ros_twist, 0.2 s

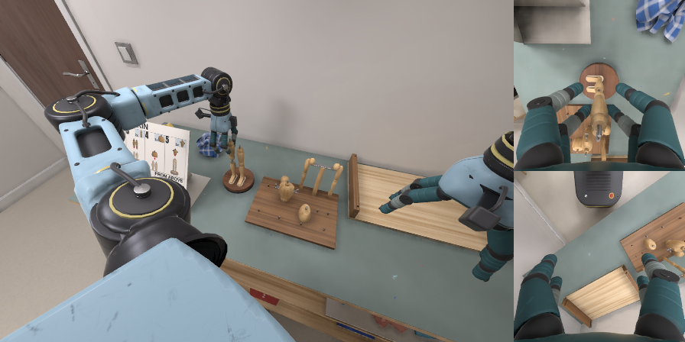R 411 7 325, 0 0 -100, 0 100 0, 112, tips 19 -66 131, 19 66 131, -19 66 131, -19 -66 131. L 353 558 175, 0 0 -100, 84 54 0, 43, tips 19 30 131, 19 -30 131, -19 -19 132, -19 19 132. Base. Head 52 46. Camera 103 66 605, 43 55 -72, 78 -62 0

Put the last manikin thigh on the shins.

right_twist: {linear: {x: 0.000, y: 0.000, z: 0.000}, angular: {x: 0.00, y: 0.00, z: 0.00}}
right_gripper: {position: 0.112}
right_thumb: {thumb_x: 0.000, thumb_y: 0.000, thumb_z: 0.000}
right_index: {index_x: 0.000, index_y: 0.000, index_z: 0.000}
right_middle: {middle_x: 0.000, middle_y: 0.000, middle_z: 0.000}
right_ring: {ring_x: 0.000, ring_y: 0.000, ring_z: 0.000}
left_twist: {linear: {x: 0.001, y: -0.003, z: -0.015}, angular: {x: 0.00, y: 0.00, z: 0.00}}
left_gripper: {position: 0.043}
left_thumb: {thumb_x: 0.000, thumb_y: 0.000, thumb_z: 0.000}
left_index: {index_x: 0.000, index_y: 0.000, index_z: 0.000}
left_middle: {middle_x: 0.000, middle_y: 0.000, middle_z: 0.000}
left_ring: {ring_x: 0.000, ring_y: 0.000, ring_z: 0.000}
cmd_vel: {linear: {x: 0.000, y: 0.000}, angular: {z: 0.00}}
head: {pan: 0.00, tilt: 0.00}
